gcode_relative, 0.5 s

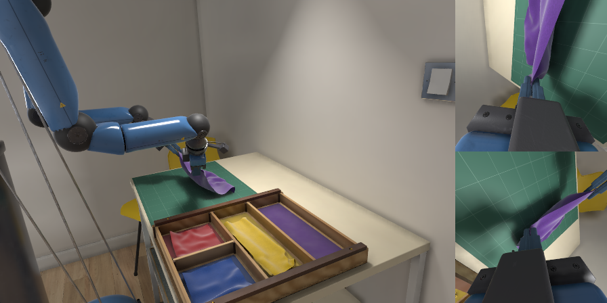R 483 -55 901, 8 55 -83, 19 81 55, 2. L 485 158 910, 62 -1 -78, -78 2 -62, 6. Base. Camera 195 -1021 1286, 37 88 -31, 91 -41 -7

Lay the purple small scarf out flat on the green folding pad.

T1 G91 G1 X-38.0 Y0.2 Z-28.2 A0.1 B0.0 C-1.0 S4.8
T2 G91 G1 X-39.5 Y1.0 Z-31.7 A-0.2 B-1.5 C0.1 S0.3
